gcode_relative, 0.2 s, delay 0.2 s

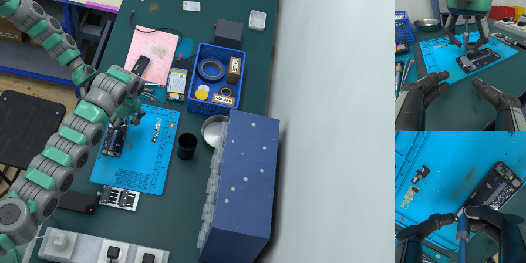R 675 162 41, -1 0 -100, -97 -24 1, 17, tips 0 -17 129, 12 16 130, -12 16 130. L 611 279 51, 47 -72 -52, -84 -54 0, 40, tips 0 29 145, 12 -28 146, -12 -28 147. Camera 456 -762 1531, 26 48 -84, 95 -29 13

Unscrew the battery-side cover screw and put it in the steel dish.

T1 G91 G1 X-0.1 Y-1.2 Z-0.6 A-0.3 B-0.1 C-15.8 S16.4
T2 G91 G1 X0.0 Y0.1 Z0.0 A0.0 B0.0 C0.0 S40.0
